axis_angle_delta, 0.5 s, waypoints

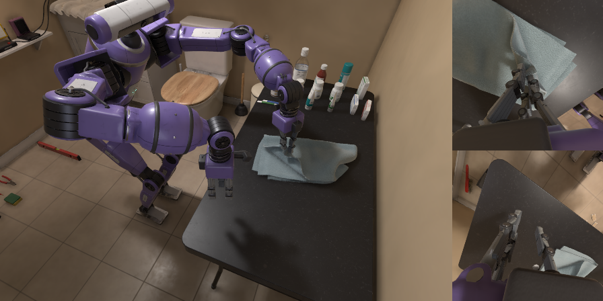R 611 -290 141, 0 0 -100, -34 94 0, 38. L 758 32 95, 10 -2 -99, -62 -78 -5, 0. Camera 811 -735 833, -26 64 -72, 93 38 0

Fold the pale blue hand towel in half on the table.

right position: 0.0 0.0 0.0; rotation: 0.92 0.18 0.36 0.1
left position: 1.9 4.1 -3.7; rotation: 0.01 0.03 1.00 2.6; gripper: 0.5
